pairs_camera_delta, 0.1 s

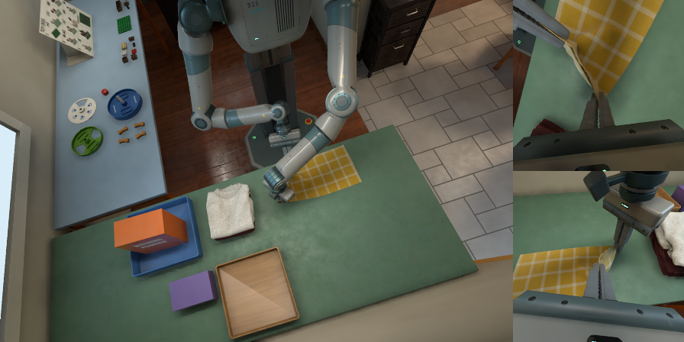R 153 -12 1240, 23 90 38, -96 15 22, 2. L 112 123 1258, 16 37 91, 75 56 -36, 5. Base. Camera 1244, -16 -37 -91

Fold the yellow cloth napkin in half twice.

R: position x=+0 y=+0 z=+0 grip=-2 | L: position x=+0 y=+0 z=+0 rotation rx=+0.0 ry=-0.4 rz=+0.2 grip=+4
